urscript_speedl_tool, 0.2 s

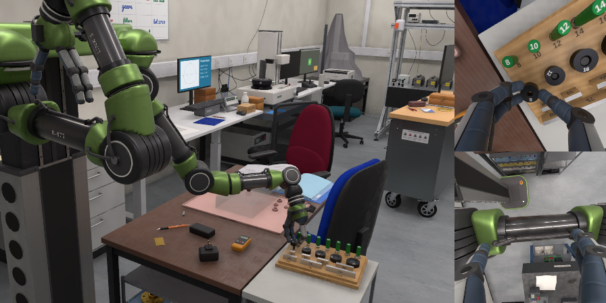R -342 155 883, 0 100 0, 88 0 -48, 126, tips 0 -75 146, 12 74 147, -12 74 147. L 276 783 1435, -1 100 3, 48 4 -88, 21, tips 0 21 144, 12 -18 146, -12 -18 146. Base. Camera 1586, 1 29 96, 100 -3 0

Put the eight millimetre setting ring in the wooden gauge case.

speedl(in_tool([0.000, 0.000, 0.000, 0.00, 0.00, 0.00]), a=5) # right
rq_move(0) # right
set_thumb([0.000, 0.000, 0.000]) # right
set_index([0.000, 0.000, 0.000]) # right
set_middle([0.000, 0.000, 0.000]) # right
speedl(in_tool([-0.001, 0.001, 0.022, 0.00, 0.00, 0.00]), a=5) # left
rq_move(243) # left
set_thumb([0.000, 0.000, 0.000]) # left
set_index([0.000, 0.004, -0.007]) # left
set_middle([0.000, 0.000, 0.000]) # left
set_base([0.000, 0.000, 0.00])
